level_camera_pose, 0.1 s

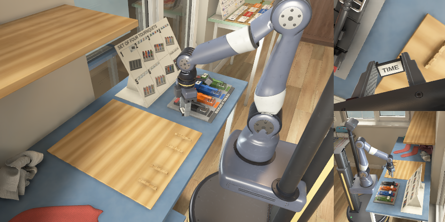R 75 628 791, 0 100 0, 29 0 -96, 42. Base. Camera 698, 0 63 78, 100 0 0
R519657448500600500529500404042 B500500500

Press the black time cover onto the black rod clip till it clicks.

R520656455500600500503500400032
